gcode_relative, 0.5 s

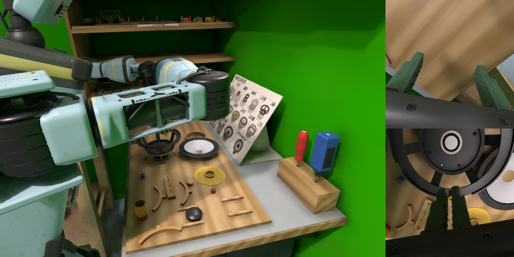R 420 30 152, -1 0 -100, 96 26 -1, 8. L 503 307 119, 0 0 -100, -99 -14 0, 72. Base. Camera 72 -657 505, 52 75 -42, 81 -58 -3

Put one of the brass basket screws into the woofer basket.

T1 G91 G1 X11.1 Y19.1 Z-52.5 A0.1 B0.2 C6.0 S0.0
